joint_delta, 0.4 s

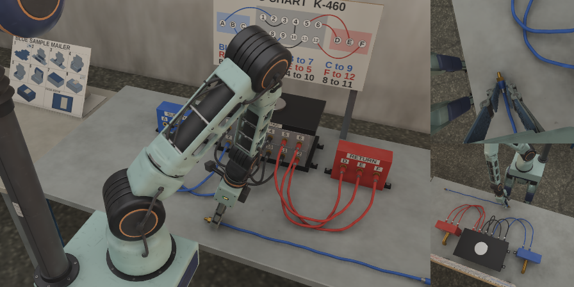R joints 48 40 28 134 -11 17 -105, 339 -56 873, 0 27 -96, 100 0 0, 19. Torso joints 436. Base. Camera -428 -351 1782, 74 29 -61, 37 -93 0

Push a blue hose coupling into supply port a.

R507489508504503508499481 B500500500
